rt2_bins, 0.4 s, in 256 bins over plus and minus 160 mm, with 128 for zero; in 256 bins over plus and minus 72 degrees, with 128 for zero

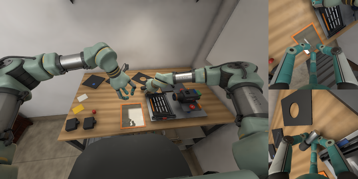R 619 -164 812, 56 12 -82, -80 -17 -57, 12, tips 0 -22 147, 0 7 144, -11 9 142. L 455 -12 949, 0 -34 -94, 0 -94 34, 20, tips 0 18 147, 16 -9 147, -15 -9 147. Base. Head -6 46. Camera 107 -9 1345, 69 -7 -72, -10 -100 0

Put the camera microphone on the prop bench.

0 128 129 124 128 128 128 255 128 128 128 128 128 128 128 128 128 128 128 128 128 128 128 220 128 128 128 128 128 128 128 128 128 128 128 128 128 128
